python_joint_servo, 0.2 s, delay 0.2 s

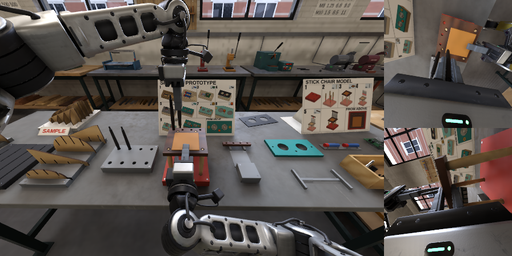R joints 32 10 -78 119 -55 -92 -22, 421 19 993, 100 -1 1, 1 0 -100, 18. L joints 113 11 -94 65 -70 101 -35, 500 42 1115, -1 0 -100, -100 0 1, 11. Torso joints 396. Base. Head 0 35. Camera 128 0 1286, 82 0 -57, 0 -100 0
right.servo_j([0.553, 0.166, -1.369, 2.074, -0.964, -1.604, -0.385])
right.gripper.move(0.018)
left.servo_j([1.974, 0.200, -1.632, 1.133, -1.214, 1.757, -0.617])
left.gripper.move(0.011)
torso.move(0.396)
base.move(0.000, 0.000, 0.000)
head.move(0.000, 0.610)

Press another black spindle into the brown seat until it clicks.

right.servo_j([0.553, 0.167, -1.369, 2.074, -0.965, -1.604, -0.384])
right.gripper.move(0.000)
left.servo_j([1.939, 0.118, -1.650, 0.960, -1.248, 1.749, -0.715])
left.gripper.move(0.000)
